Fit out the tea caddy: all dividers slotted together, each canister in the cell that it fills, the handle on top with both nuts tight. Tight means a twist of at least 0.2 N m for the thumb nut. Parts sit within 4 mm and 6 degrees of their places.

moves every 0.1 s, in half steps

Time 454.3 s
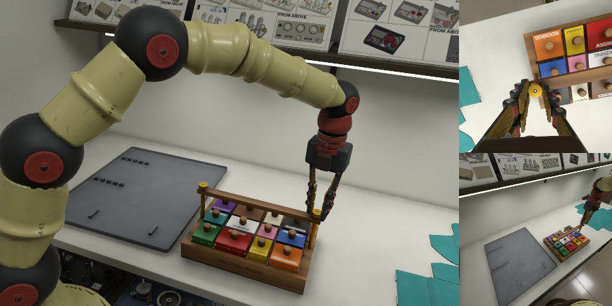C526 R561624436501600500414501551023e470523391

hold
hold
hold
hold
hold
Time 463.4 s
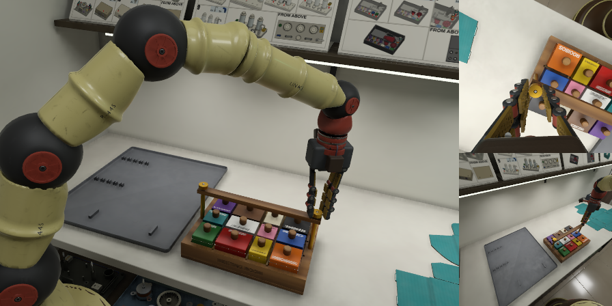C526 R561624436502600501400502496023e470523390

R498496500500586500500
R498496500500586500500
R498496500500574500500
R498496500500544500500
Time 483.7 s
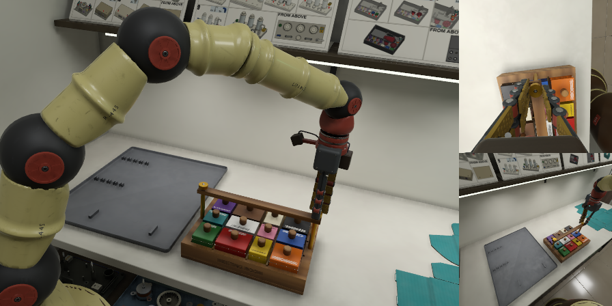C526 R561624436500600501451500413023e471524391

R498496500500586500500
R496496500500586500500
R496496500500586500500
R496496500500586500500
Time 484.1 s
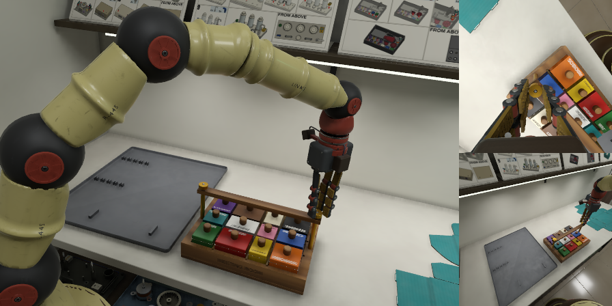C526 R561624436500600501410500456023e471524391

R496496500500586500500
R498496500500586500500
R498496500500586500500
R498496500500586500500
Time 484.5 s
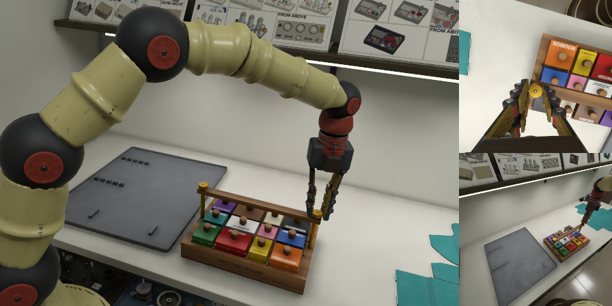C526 R561624436500600501401500514023e471524391

R498496500500588500500
R498496500500570500500
R498496500500536500500
R498496500500510500500
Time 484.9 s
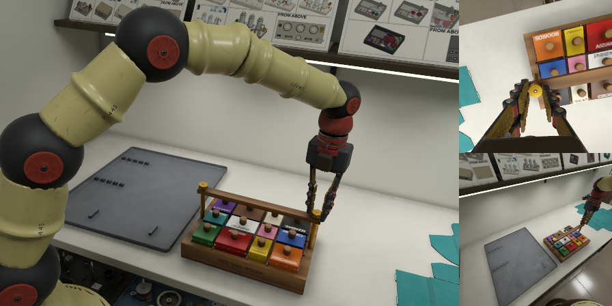C526 R561624436501600500414500550023e471524391

hold
hold
R498496500500500500515
R498496500500500500513
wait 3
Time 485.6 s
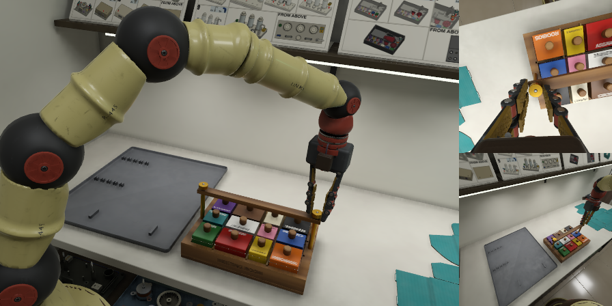C526 R561624436501600500414500551031e471524391

hold
hold
hold
hold
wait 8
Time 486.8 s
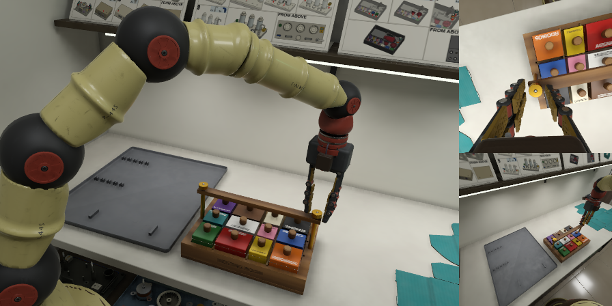C526 R561624436500600500414500551036e471524391

R496498500500486500500
R496498500500462500500
R496496500500442500500
R498496498500434498500
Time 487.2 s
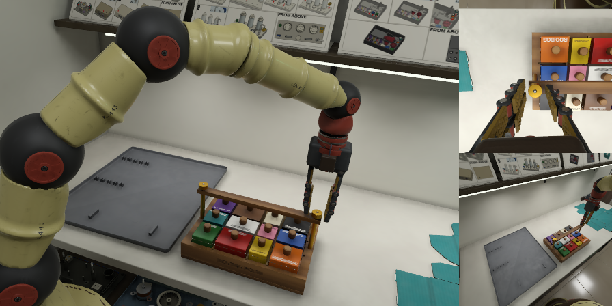C526 R561624436500600500403500525036e471524391

R498496498500432498500
R498496498500432500500
R498496500500434500500
R498498500500434500500
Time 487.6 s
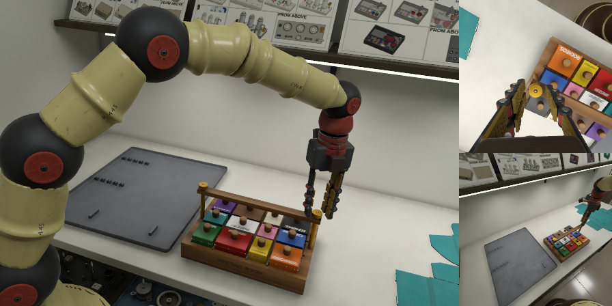C526 R561624436501600501402501478036e471524391

R496498500500434500500
R496496500500434500500
R498496500500434500500
R498496500500432500500
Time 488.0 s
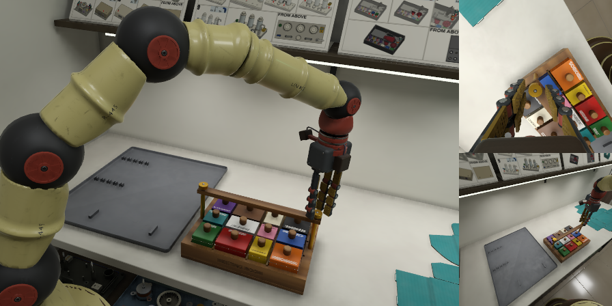C526 R561624436500600501422501437036e471524391

R498496498500432500500
R498496498500434498500
R498496498502434498500
R498496500500434500500
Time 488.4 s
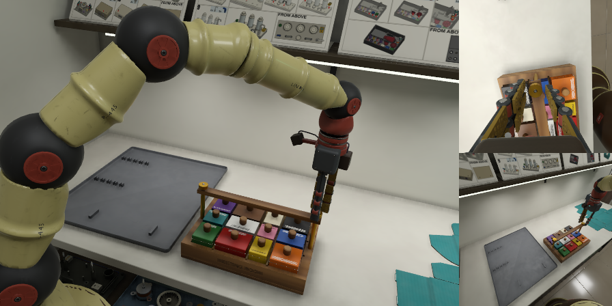C526 R561624436500600502459502409036e471524390

R498496500500434500500
R498498500500434500500
R498498500500434500500
R496496500500432500500
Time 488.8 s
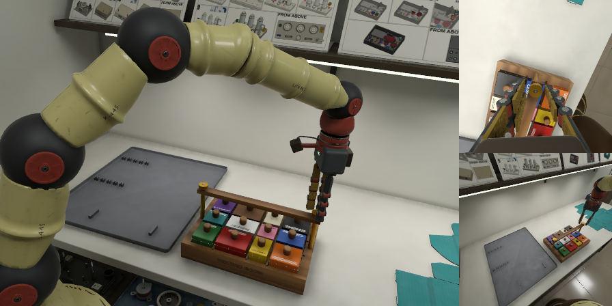C526 R561624436499600501504501400036e471524391

R498496500500432498500
R498496500500434498500
R496496500500434500500
R496496500500434500500
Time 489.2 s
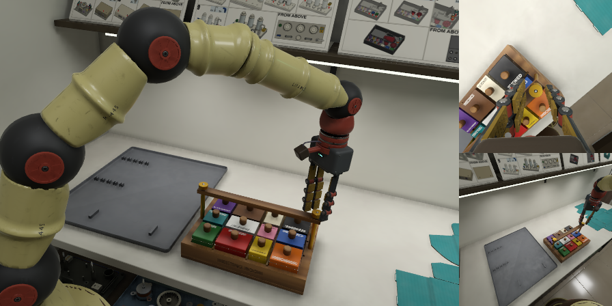C526 R561624436499600501549501413036e471524391

R498498498500434500500
R498498498500434500500
R498496498500432500500
R498496500500446498500
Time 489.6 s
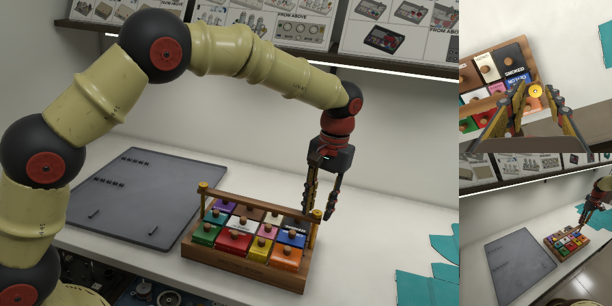C526 R561624436499600501583501444036e472524391

R498496500500472498500
hold
R496496500
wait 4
R498496500500500500463
hold
hold
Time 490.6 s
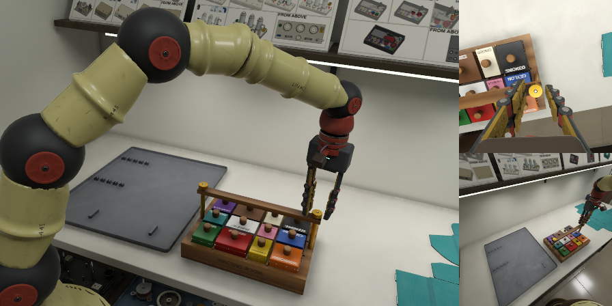C526 R561624436499600501586501449036e471524391

hold
hold
hold
hold
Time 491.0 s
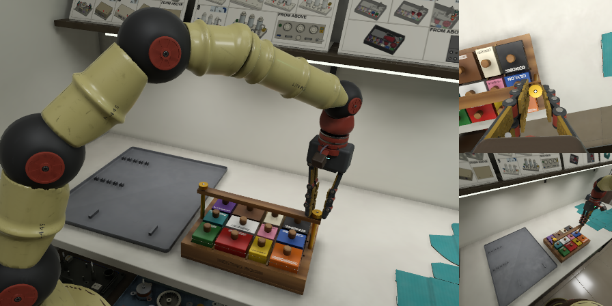C526 R561624436499600501586501449024e471524391

hold
hold
hold
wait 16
R496498500500518500500
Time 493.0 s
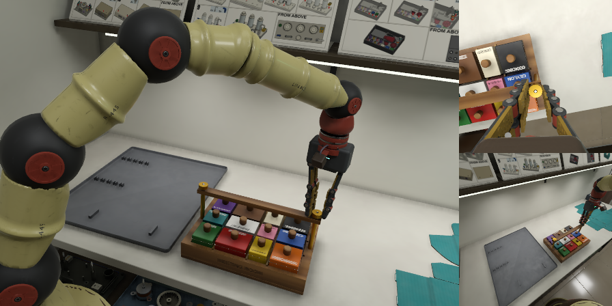C526 R561624436499600501586501449023e471524391

R496498500500550500500
R496498498500576500500
R496498498500584500500
R496498498500586502500
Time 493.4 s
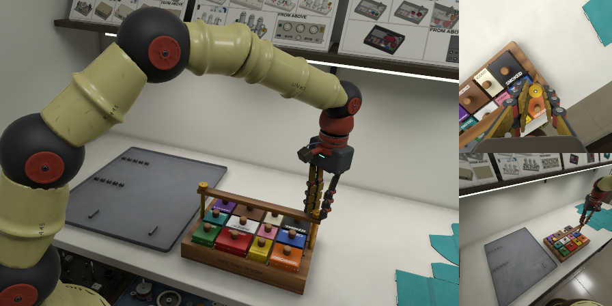C526 R561624436500600501551501414023e471524391

R498496500500586502500
R498496500500586500500
R498496500500586500500
R498496500500586500500
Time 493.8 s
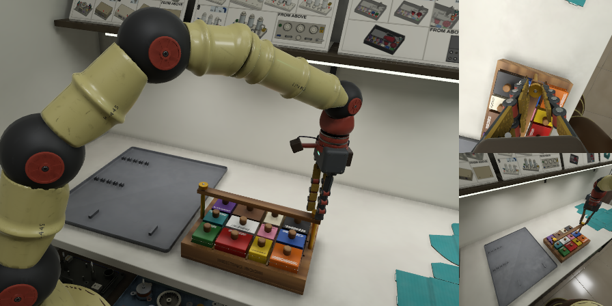C526 R561624436499600501493501400023e471524391

R498496500500586500500
R498496500500586500500
R498496500500586500500
R498496500500586500500
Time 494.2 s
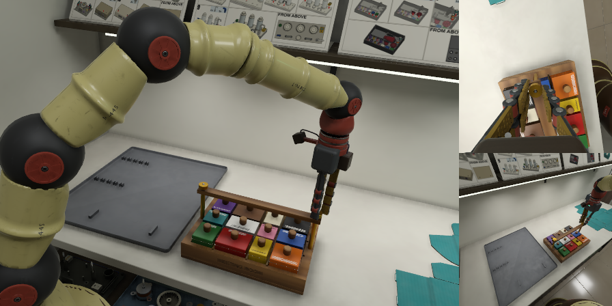C526 R561624436500600501438501421023e471524391

R498496500500586500500
R498496500500586500500
R498496500500586500500
R498496500500586500500
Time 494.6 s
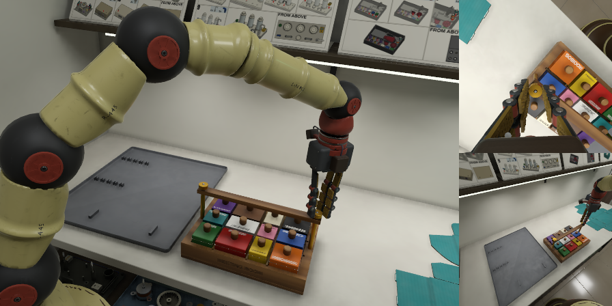C526 R561624436500600501405501470023e471524391

R498496500500586500500
R496496500500586500500
R496496500500586500500
R496496500500588500500
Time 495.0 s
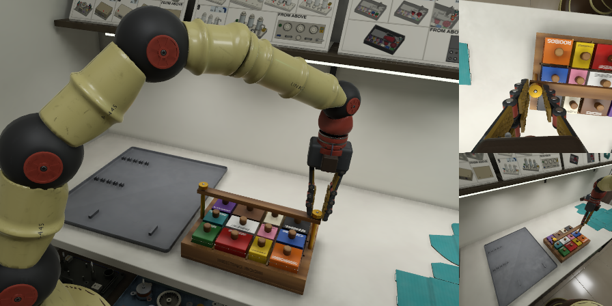C526 R561624436501600500404501529023e471524391

R498496500500570500500
R498496500500536500500
R498496498500510500500
hold
hold
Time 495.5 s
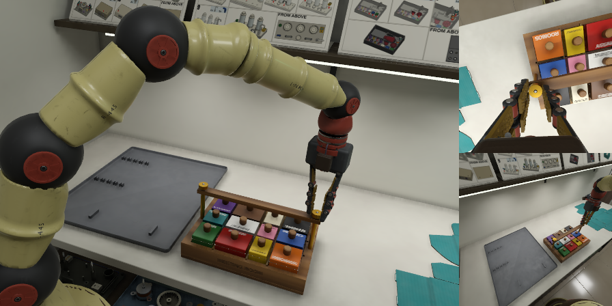C526 R561624436501600500414501551023e470524391

R498496500500500500515
R498496500500500500513
hold
hold
hold
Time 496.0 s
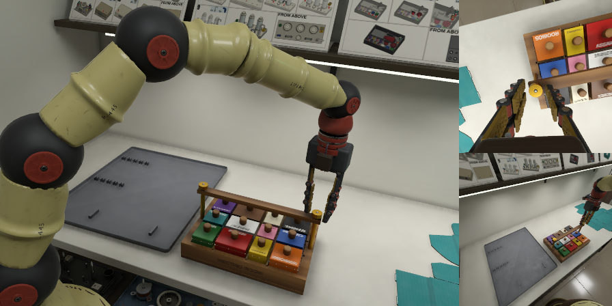C526 R561624436501600500414501551039e471524391

hold
hold
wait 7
R496496498500500500463
hold
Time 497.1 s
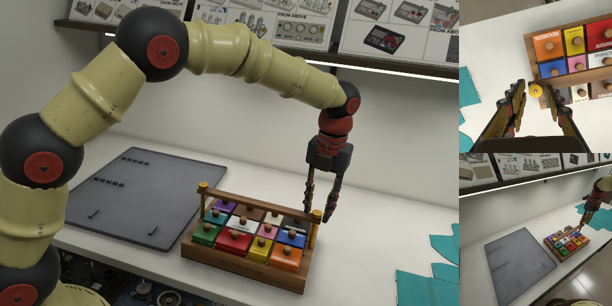C526 R561624436501600500414500551036e471524391

hold
R498498500
hold
hold
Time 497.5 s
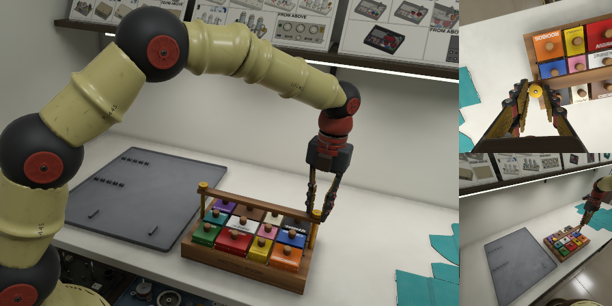C526 R561624436500600500414500551024e471524391

hold
hold
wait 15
R498496500500500500515
R498496500500500500514
